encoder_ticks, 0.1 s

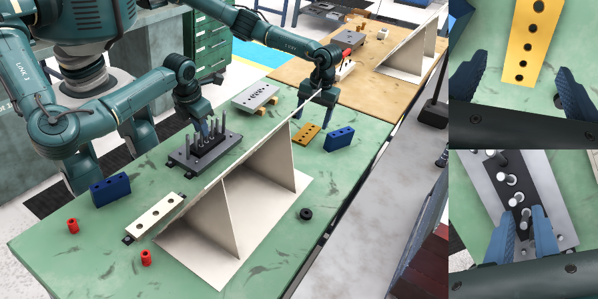R joints 59 16 -80 106 -122 81 8, 368 64 89, 8 30 -95, 98 -22 1, 20. L joints 55 36 -46 58 -125 92 -77, 568 360 57, 0 0 -100, -100 -3 0, 76. Torso joints 480. Base. Camera 858 -526 644, -44 64 -63, 80 60 5
2718,2225,1140,3255,663,2972,2141,20,2672,2457,1525,2712,628,3092,1167,76,480,0,0,2048

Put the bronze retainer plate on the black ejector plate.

2730,2224,1149,3265,676,2986,2147,20,2662,2452,1520,2709,626,3077,1166,76,480,0,0,2048
